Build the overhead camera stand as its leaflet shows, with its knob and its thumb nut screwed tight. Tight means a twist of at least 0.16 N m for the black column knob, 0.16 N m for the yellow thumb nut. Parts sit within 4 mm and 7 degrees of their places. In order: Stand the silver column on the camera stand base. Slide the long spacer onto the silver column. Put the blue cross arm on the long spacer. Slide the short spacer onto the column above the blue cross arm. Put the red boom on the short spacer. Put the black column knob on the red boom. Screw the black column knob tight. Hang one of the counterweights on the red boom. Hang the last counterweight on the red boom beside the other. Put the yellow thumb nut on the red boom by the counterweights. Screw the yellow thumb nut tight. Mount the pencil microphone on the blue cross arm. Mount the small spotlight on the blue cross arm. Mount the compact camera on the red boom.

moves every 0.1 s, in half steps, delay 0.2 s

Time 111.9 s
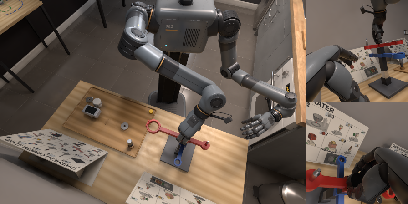C560 R538674306500600500415500447031t517522623i525568624m506569624r486543556e484602367 L617694326426567491547561564096t517513622i529394623m506393625r482393621e619689417

hold
hold
R502500504t501518496i499491498m500489496
R502498504500496500500t500504499i500498499m500497499 L502500501
R502498504500480500500t500499500i500501500m500501500
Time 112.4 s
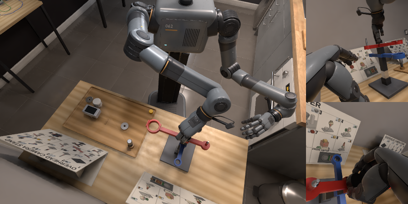C560 R538674306500600500414500450031t517522623i525569624m506569624r486543556e487603367 L617693326426567491547561564096t517513622i529394623m506393625r482393621e619689417

R500498504500458500500t500499500i500501500m500501500
R498498503500432500500t500498500i500501500m500501500e439474509 L499498502
R497498501500412500500t500498500i500501500m500502500 L497498501
R497498501499402502500t500494500i501506500m500508500r500499503
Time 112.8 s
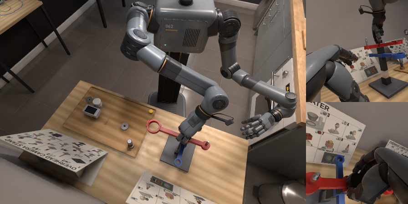C560 R538674306499600500433499426036t517519623i526572624m506572625r486543556e479599368 L617694326426567491547561564096t517513622i529394623m506393625r482393621e619689417

R496500502499400502500t500492500i501511500m500510500r500499505e415488523
R497500501500402500500t500494500r500499505
R498498499500402500500i500504500m500503500r500499505e430498525
R498500499500404500500r500499505
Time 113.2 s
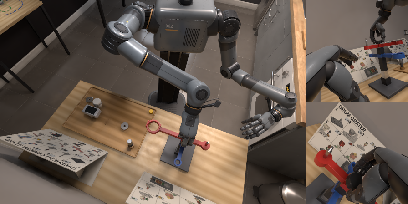C560 R538674306498600499500499400052t517512623i527581624m506581625r487542560e461597372 L617693326426567491547561564096t517513622i529394623m506393625r482393621e619689417

R498500499500408500500r500499504e467492518
R498500496500420500500r500499503e490480513
R499496495499432497500
R500496496500440500500
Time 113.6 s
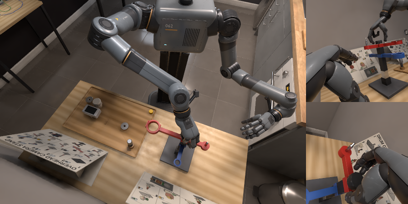C560 R537674306498600498563499422054t517511623i527582624m506582625r487540566e454595376 L617693326426567491547561564096t517513622i529394623m506393625r482393621e619689417

R499500497500438500500e486556488
R501500498500434500500e480600482
R497500498500430500500e492614482
R497500498499420502500
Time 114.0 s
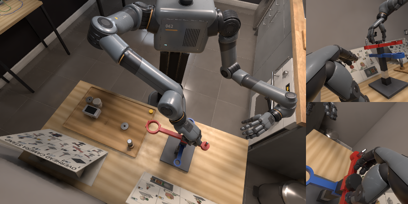C560 R538674306500600497589499454054t517511623i527582624m506582625r487540566e451605374 L617693326426567491547561564096t517513622i529394623m506393625r482393621e619689417

R498500499499408502500
R504498500499402502500
R506500501501402503500
R504500500501416503500
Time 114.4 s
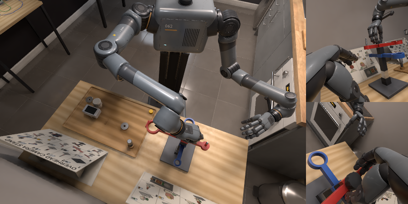C560 R538673305502600496597499524054t517512623i527582624m506582625r487540566e462620368 L617693326426567491547561564096t517513622i529394623m506393625r482393621e619689417

R502500501501438503500t500502500i500498500m500498500
R499500502498466503500t500508500i499493500m500492500
R499498502498486503500t500512500i499488500m500488500
Rt500511500i499488500m500488500
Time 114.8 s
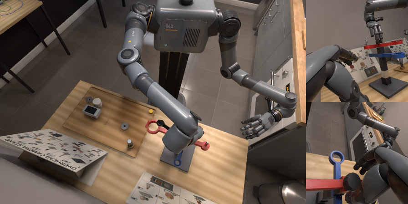C560 R539674305503600498576499565051t517512623i527581624m506580625r487540566e481621365 L617694326426567491547561564096t517513622i529394623m506393625r482393621e619689417

Rt500497500i500495500m500494500
Rt500501499i500499499m500499499
Rt501514497i500494498m500496497r500500498
Rt502526494i499490498m500491496r500500497
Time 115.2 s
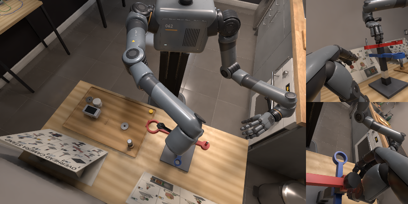C560 R538673305502600498574500567036t517518624i526571625m506568625r487540566e483621365 L617693326426567491547561564096t517513622i529394623m506393625r482393621e619689417

R500498500500502500500t503528492i499488497m500490496r500500497
R500498500500518500500t503526493i499485497m500489496r500500497e472494500
R500498500500538500500t502518496i499488498m500491498r500500497
R497498501500562500500t502519496r500500497
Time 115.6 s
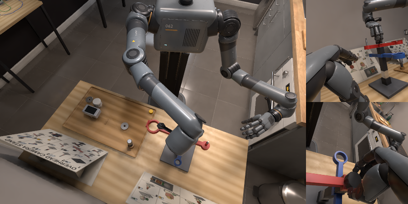C560 R539674305502600498576500565031t517522623i526572624m506568623r487540563e480621365 L617693326426567491547561564096t517513622i529394623m506393625r482393621e619689417

R496498500501584498500m500491497r500500497e389492521
R495500501499594497500t503523494i499487497m500490496
R496500502499596497500t504527493i499486497m500489496r500501498
R500500504499590497500t504528492r500501498e437448529
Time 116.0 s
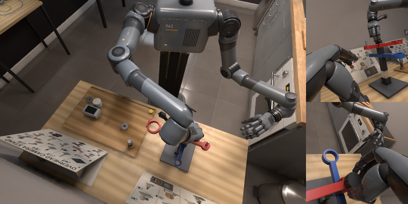C560 R538674305500600497598500520031t516521623i526571625m506567624r487540560e459618369 L617694326426567491547561564096t517513622i529394623m506393625r482393621e619689417

R501500503499580497500e463432525
R500500500501572498500i499486496m500488495r500501499
R500500500501570498500e497442512
R499500502498568499500
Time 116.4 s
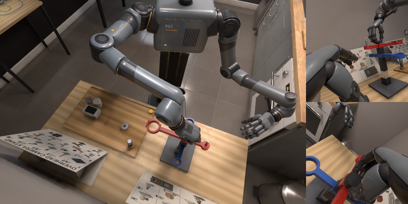C560 R538674305499600498587499452031t516522623i526571625m506567624r487541557e450607374 L617693326426567491547561564096t517513622i529394623m506393625r482393621e619689417

R499500502498570499500m500489496r500501499
R499500502500580500500e515494495
R500500500500588500500
R502500501500594500500
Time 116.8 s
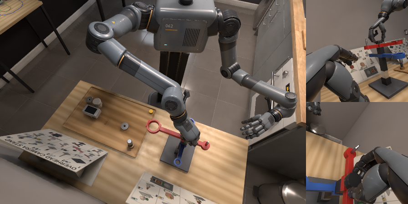C560 R537674306499600498556499417031t516522623i526571625m506567624r486542557e451601375 L617693326426567491547561564096t517513622i529394623m506393625r482393621e619689417

R502500501500598500500e558500476
R502500501500598500500
R502500501500598500500
R502500501500598500500e586508478
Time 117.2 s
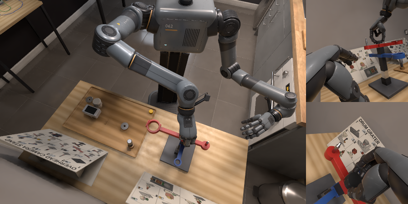C560 R537674306500600500480500402031t516522623i526571624m506567624r486543556e463602370 L617693326426567491547561564096t517513622i529394623m506393625r482393621e619689417

R502500501501592503500
R502500501501574503500t505527492
R502500501502554501500
R499500502502528501500
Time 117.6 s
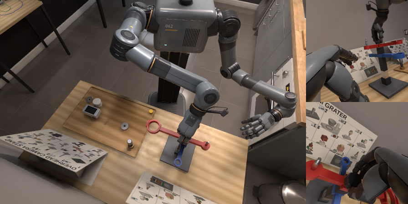C560 R538674306500600500428500430031t516522623i526571624m506567624r486543556e479605367 L617693326426567491547561564096t517513622i529394623m506393625r482393621e619690417

R499500502
R499500502500502500500t503519495i499489497m500492497
Ri499489498
hold
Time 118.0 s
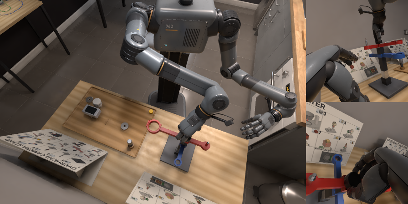C560 R538674307500600501417500444031t517522623i526571625m506567624r486543556e482606366 L617693326426567491547561564096t517513622i529394623m506393625r482393621e619689417

Rt502514497i499492498m500495498
R500498500t500504499i500498499m500498499
R500496500500496500500t500499500i500501500m500501500
R500496500500478500500t500499500i500501500m500501500
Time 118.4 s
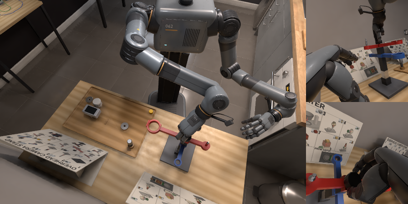C560 R538674307500600501417500444033t518521623i526572624m506568624r486543556e482606366 L617693326426567491547561564096t517513622i529394623m506393625r482393621e619689417

R498496499499456502500t500498500i500501500m500502500e462482506
R498498499500430500500t500498500i500502500m500502500
R500500500500412500500t500495500i501506500m500508500r500499502e424480516
R499502502500406500500t499492500i501509500m500513500r500499505
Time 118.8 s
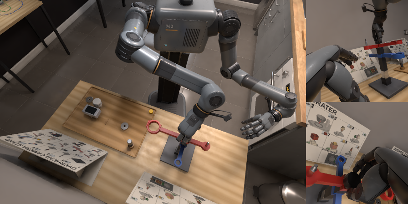C560 R538673306499600500439499421037t518519623i526574625m506570624r486543556e474603367 L617693326426567491547561564096t517513622i529394623m506393625r482393621e619689417

R498500499500404500500t499494500i501507500m500510500r500500506
R498502499500402500500i500502500r500499505e425498526
R498500499498404499500r500499505
R498500499498406499500r500499504
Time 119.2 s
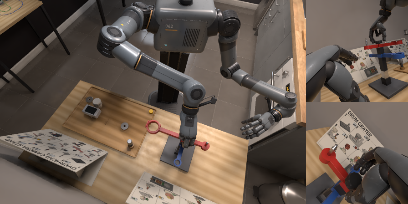C560 R537673306498600499507499400054t517512623i527582625m506582624r487542562e458601372 L617693326426567491547561564096t517513622i529394623m506393625r482393621e619689417

R498500499500410500500m500499500e472488516
R499498497501420498500e494474510
R500498496501430498500
R502500497500436500500
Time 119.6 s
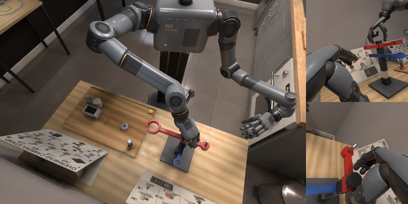C560 R537673306499600498567499426053t517511623i527581625m506582624r487541566e451599376 L617693326426567491547561564096t517513622i529394623m506393625r482393621e619689417

R503500499500434500500e494564487
R502500501500430500500e497598482
R497502498500424500500
R498500499499414502500
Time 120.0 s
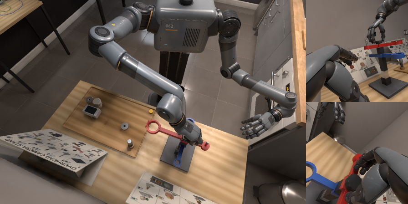C560 R538673305500600497595499467053t517512623i527581625m506581624r487541566e451610373 L617693326426567491547561564096t517513622i529394623m506393625r482393621e619689417

R503500499499406502500
R504500500499402502500
R503502502501410503500
R502502501501430503500
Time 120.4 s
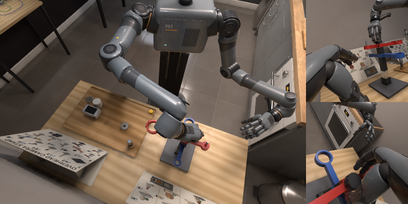C560 R538673305502600497594499534053t517512623i527581625m506581624r487541566e465621368 L617693326426567491547561564096t517513622i529394623m506393625r482393621e619689417

R500500500499452502500t500505500i500496500m500496500
R499500502498476503500t500510500i499490500m500490500
Rt500512500i499488500m500488500
Rt500507500i499493500m500490500
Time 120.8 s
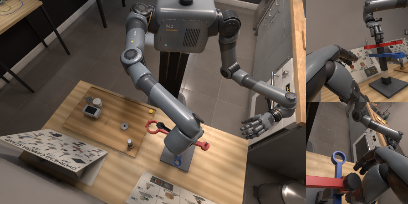C560 R539674305503600498574499567045t517516624i526577625m506577624r487541566e482621365 L617694326426567491547561564096t517513622i529394623m506393625r482393621e619689417

Rt500504499i500499499m500500499
Rt501512497i500495498m500499498r500500498
Rt502518496i499492498m500496498r500500497
Rt502512498i500494499m500497499
R500498500500508500500t502516497i499489498m500494499r500500497
